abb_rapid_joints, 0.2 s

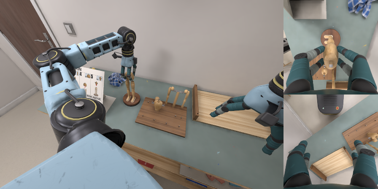R joints 93 11 -65 91 94 -115 -8, 411 7 325, 0 0 -100, 0 100 0, 112, tips 19 -66 131, 19 66 131, -19 66 131, -19 -66 131. L joints 73 96 -65 100 -89 98 37, 372 527 218, -2 3 -100, 84 54 0, 27, tips 19 21 130, 19 -21 130, -19 -22 130, -19 22 131. Torso joints 699. Base. Head 52 46. Camera 103 66 600, 43 55 -72, 78 -62 0
T_ROB_R: MoveAbsJ [93.3,10.9,-65.3,91.3,94.1,-115.3,-8.0], vmax, fine, tool0;
T_ROB_R: g_MoveTo 111.7;
T_ROB_R: Set_thumb [18.6,-65.8,131.2];
T_ROB_R: Set_index [18.6,65.7,131.2];
T_ROB_R: Set_middle [-18.6,65.7,131.2];
T_ROB_R: Set_ring [-18.6,-65.7,131.2];
T_ROB_L: MoveAbsJ [73.2,96.0,-65.4,99.6,-88.8,98.3,36.5], vmax, fine, tool0;
T_ROB_L: g_MoveTo 26.5;
T_ROB_L: Set_thumb [18.9,21.4,130.1];
T_ROB_L: Set_index [18.6,-21.4,130.4];
T_ROB_L: Set_middle [-18.6,-21.5,130.4];
T_ROB_L: Set_ring [-18.6,21.8,130.7];
Set_torso [698.9];
Set_base [0.0,0.0,0.0];
Set_head [51.6,45.7];

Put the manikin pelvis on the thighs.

T_ROB_L: MoveAbsJ [72.8,96.2,-65.8,99.9,-88.8,97.5,36.6], vmax, fine, tool0;
T_ROB_L: g_MoveTo 11.7;
T_ROB_L: Set_thumb [18.2,11.9,127.7];
T_ROB_L: Set_index [19.6,-5.4,124.4];
T_ROB_L: Set_middle [-17.6,-6.3,125.3];
T_ROB_L: Set_ring [-17.6,4.8,124.7];
Set_base [0.0,0.2,0.0];
Set_head [51.5,45.7];
